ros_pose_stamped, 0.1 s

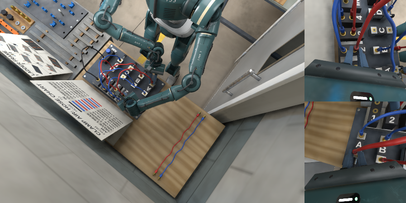R 375 153 91, 57 26 -78, 41 -91 0, 14. L 544 73 91, -16 -59 -79, -97 26 0, 14. Base. Camera 640 366 1208, -15 -12 -98, -62 79 0
right_pose: {position: {x: 0.3755, y: 0.1528, z: 0.0908}, orientation: {x: -0.923, y: -0.199, z: -0.321, w: 0.069}}
right_gripper: {position: 0.0144}
left_pose: {position: {x: 0.5444, y: 0.0729, z: 0.0911}, orientation: {x: 0.576, y: -0.750, z: 0.196, w: 0.259}}
left_gripper: {position: 0.0141}
base: {forward: 0.0000, left: 0.0000, turn_left: 0.000}

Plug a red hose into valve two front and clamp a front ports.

right_pose: {position: {x: 0.3755, y: 0.1528, z: 0.0908}, orientation: {x: -0.923, y: -0.200, z: -0.322, w: 0.069}}
right_gripper: {position: 0.0000}
left_pose: {position: {x: 0.5444, y: 0.0729, z: 0.0871}, orientation: {x: 0.576, y: -0.750, z: 0.196, w: 0.258}}
left_gripper: {position: 0.0002}
base: {forward: 0.0001, left: 0.0001, turn_left: 0.000}
